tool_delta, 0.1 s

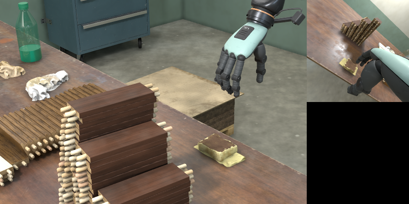R 197 484 1089, 4 100 4, -79 6 -62, 72, tips 15 3 124, 24 90 126, 5 90 126, -15 91 122, -37 90 109. Base. Camera 638, -2 43 90, 100 4 0

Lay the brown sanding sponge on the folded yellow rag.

done
